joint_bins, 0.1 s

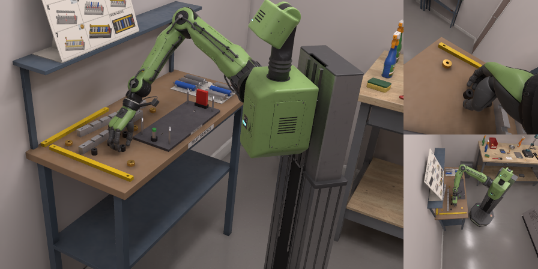R joints -45 120 107 9 94, 468 -339 18, 0 3 -100, 81 58 1, 35, tips 15 22 124, 24 72 125, 6 72 125, -10 40 66. Torso joints 646. Base. Camera 641 1253 964, -25 -84 -49, -97 26 5

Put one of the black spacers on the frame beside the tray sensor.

127 127 130 123 128 94 128 128 128 128 128 128 128 128 128 128 128 128 128 128 128 128
